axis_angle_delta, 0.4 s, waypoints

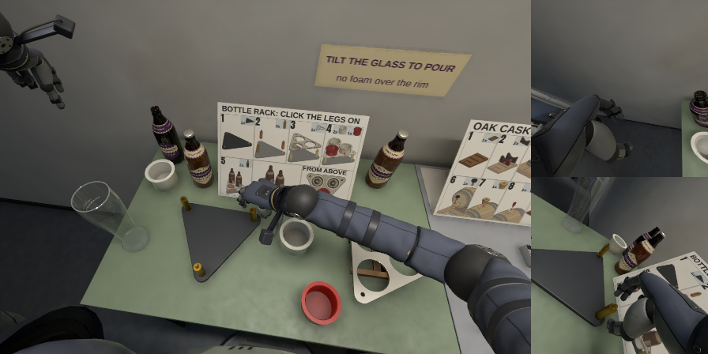R 465 97 952, 14 11 -98, 45 88 17, 42, tips 15 18 124, 24 75 125, 6 75 125, -10 40 65, -22 40 59. L 530 548 1233, 0 8 -100, -75 -66 -5, 42, tips 15 -19 125, 24 -75 125, 6 -75 125, -10 -40 66, -22 -39 60. Base. Head 9 54. Camera 122 12 1599, 58 9 -81, 15 -99 0

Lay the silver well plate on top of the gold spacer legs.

right position: -0.5 -5.1 4.7; rotation: -0.08 -0.03 1.00 20.4; gripper: 4.2; thumb: 0.1 0.0 0.0; index: 0.0 0.0 0.0; middle: 0.0 0.0 0.0; ring: 0.0 0.0 0.0; little: 0.0 0.0 0.0
left position: 0.0 -0.1 0.0; gripper: 4.1; thumb: 0.0 0.0 0.0; index: 0.0 0.0 0.0; middle: 0.0 0.0 0.0; ring: 0.0 0.0 0.0; little: 0.1 0.0 -0.1
base: 0.0 0.0 0.0
